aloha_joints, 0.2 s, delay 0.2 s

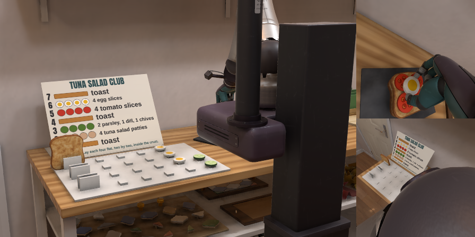R joints 28 58 4 78 28 9 -40, 660 -242 110, -1 0 -100, 97 -23 -1, 24, tips 15 19 124, 15 71 125, 7 45 62, -10 42 56, -22 42 51. Torso joints 853. Base. Camera -831 708 529, 87 -44 -24, -45 -89 -1
[0.483, 1.015, 0.068, 1.368, 0.489, 0.156, -0.695, 0.25, 0.015, 0.019, 0.124, 0.015, 0.071, 0.125, 0.007, 0.045, 0.062, -0.010, 0.042, 0.056, -0.022, 0.042, 0.051, 0.853, 0.000, 0.000, 0.000]

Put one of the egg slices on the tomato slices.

[0.570, 1.151, 0.138, 1.102, 0.422, 0.330, -0.798, 0.10, 0.016, 0.031, 0.122, 0.016, 0.061, 0.123, 0.007, 0.045, 0.062, -0.010, 0.042, 0.056, -0.022, 0.042, 0.050, 0.854, 0.000, 0.000, 0.000]
